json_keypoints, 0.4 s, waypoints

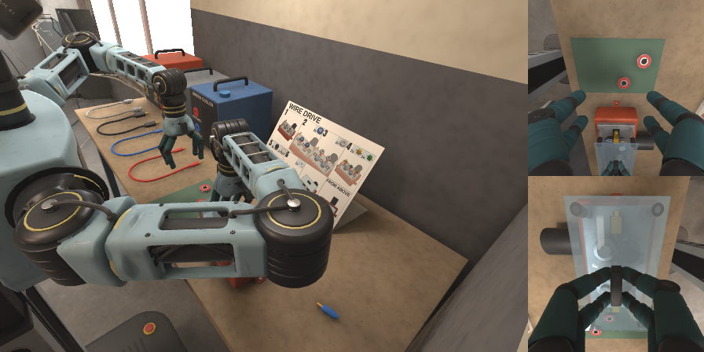R 384 -136 964, 1 1 -100, -100 0 -1, 7, tips 18 -11 130, 19 12 130, -19 12 130, -19 -12 131. L 385 114 1001, 0 -14 -99, 100 -1 0, 74, tips 18 45 131, 19 -45 131, -19 -46 131, -19 45 131. Base. Camera 87 -562 1456, 56 59 -58, 75 -65 6
{"right": {"points": [383.3, -137.3, 1084.0, 397.3, -136.1, 964.1, 370.5, -136.0, 964.0], "thumb": [18.4, -10.9, 130.3], "index": [18.6, 12.1, 130.5], "middle": [-18.6, 11.8, 130.5], "ring": [-18.6, -11.7, 130.9]}, "left": {"points": [385.8, 130.5, 1119.8, 432.4, 113.0, 1000.9, 338.3, 114.2, 1001.1], "thumb": [18.4, 45.3, 131.1], "index": [18.6, -45.1, 131.4], "middle": [-18.6, -45.6, 131.3], "ring": [-18.6, 45.4, 131.4]}, "base": [0.0, 0.0, 0.000]}

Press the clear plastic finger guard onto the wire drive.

{"right": {"points": [384.9, -137.0, 1078.4, 395.4, -135.6, 958.4, 375.4, -135.6, 958.4], "thumb": [18.7, 14.7, 115.8], "index": [18.6, -28.7, 97.6], "middle": [-17.6, -22.3, 108.4], "ring": [-17.6, 21.2, 110.0]}, "left": {"points": [386.1, 130.6, 1119.7, 432.6, 113.2, 1000.7, 338.4, 114.3, 1001.0], "thumb": [18.4, 45.5, 131.1], "index": [18.6, -45.1, 131.2], "middle": [-18.6, -45.9, 131.3], "ring": [-18.6, 45.8, 131.4]}, "base": [0.1, 0.0, 0.000]}
